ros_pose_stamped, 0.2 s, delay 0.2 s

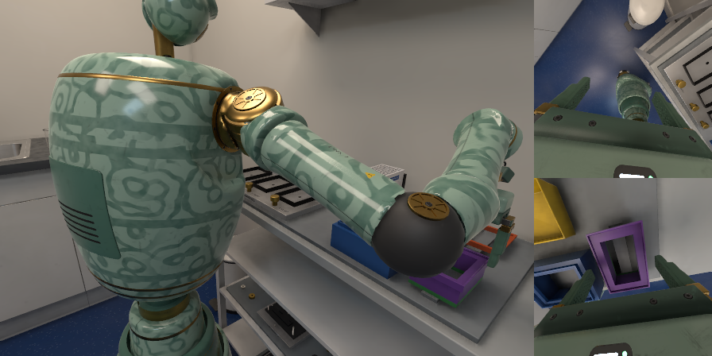R 235 -588 102, 0 1 -100, -35 -94 -1, 106. L 380 345 219, 0 0 -100, 29 -96 0, 110. Base. Camera -361 -533 400, 80 50 -33, 53 -85 1
right_pose: {position: {x: 0.2355, y: -0.5883, z: 0.1024}, orientation: {x: -0.984, y: 0.178, z: 0.001, w: 0.004}}
right_gripper: {position: 0.1061}
left_pose: {position: {x: 0.3799, y: 0.3449, z: 0.2190}, orientation: {x: -0.989, y: -0.145, z: -0.003, w: 0.001}}
left_gripper: {position: 0.1100}
base: {forward: 0.0000, left: 0.0000, turn_left: 0.000}

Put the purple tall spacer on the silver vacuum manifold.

right_pose: {position: {x: 0.2340, y: -0.5878, z: 0.0944}, orientation: {x: -0.984, y: 0.179, z: 0.001, w: 0.000}}
left_pose: {position: {x: 0.3800, y: 0.3451, z: 0.2187}, orientation: {x: -0.989, y: -0.145, z: -0.002, w: 0.001}}
base: {forward: -0.0001, left: 0.0000, turn_left: 0.000}
